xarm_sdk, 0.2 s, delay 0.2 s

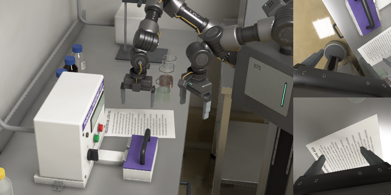R 454 -395 74, 0 0 -100, -68 73 0, 110. L 453 -62 218, 0 0 -100, 0 -100 0, 110. Camera 1494 998 1135, -53 -68 -51, -80 60 3
right.set_servo_cartesian([454.1, -395.4, 74.2, -180.0, -0.2, -137.3])
right.set_gripper_position(850)
left.set_servo_cartesian([453.2, -62.0, 218.3, -179.9, 0.0, 0.0])
left.set_gripper_position(850)

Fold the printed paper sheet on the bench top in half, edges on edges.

right.set_servo_cartesian([479.0, -364.3, 61.0, -180.1, -0.1, -128.0])
left.set_servo_cartesian([452.9, -61.6, 218.3, -180.0, 0.0, 0.0])
